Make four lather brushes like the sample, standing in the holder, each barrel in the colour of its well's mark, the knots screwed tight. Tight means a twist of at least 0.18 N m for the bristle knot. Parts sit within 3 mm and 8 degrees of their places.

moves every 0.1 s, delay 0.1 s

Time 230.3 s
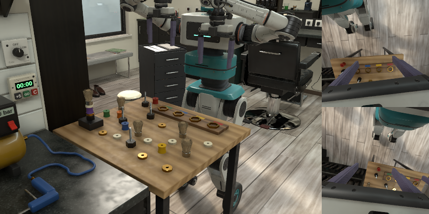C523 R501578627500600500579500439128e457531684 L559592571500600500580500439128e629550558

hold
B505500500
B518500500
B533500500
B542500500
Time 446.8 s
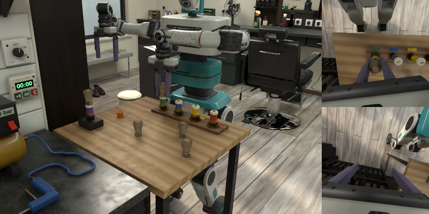C523 R426605656500600500579500439128e437571722 L503627568500600500586499448037e563558523

L500500500500552500500
L500500500500552500500
L501500500500552500500
L501500500500552500500
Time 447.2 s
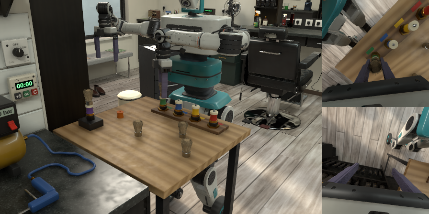C523 R427605656500600500579500439128e437570722 L503627568500600500513500401037e563560523

L500500500500552500500
L500500500499553500500e498500501
L500500500500553500500e500499500
L500500500500552500500
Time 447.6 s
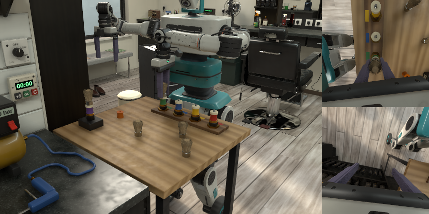C523 R427605656500600500579500439128e437570722 L503627568500600500438500421037e563562523

L500500500500552501500
L499500500500552501500
L499500500500552500500
L499500500500552500500
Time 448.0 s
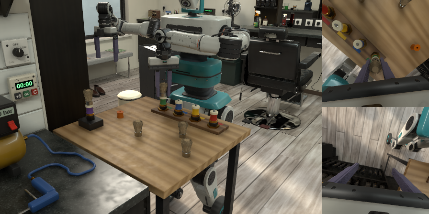C523 R427605656500600500579500439128e437570722 L503627569500600500401500489037e563563523

L500500500500552501500e501500500
L500500500500552501500e501499500
L500500500500552500500e500502500
L500500500500553500500e500503500
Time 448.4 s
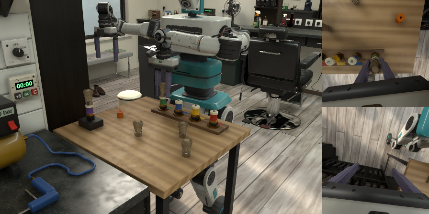C523 R427605656500600500579500439128e437571722 L503627569500600500423500563037e563564523

L500500500500553500500e501502499
L500500500500552500500
L500500499500550500500
L500500499500542500500
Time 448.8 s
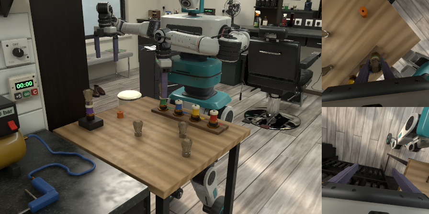C523 R426605656500600500579500439128e437570722 L503627569500600500492500600037e562565523

L499500499500531500500
L500500499500517500500
L500500500500506500500
hold
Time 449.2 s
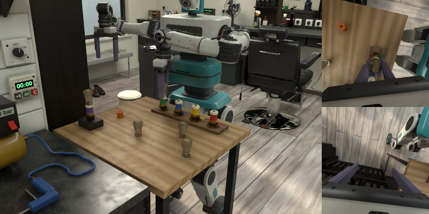C523 R427605656500600500579500439128e437570722 L503627569500600501538499592037e563566523

hold
L500500500500500500517
hold
hold
hold
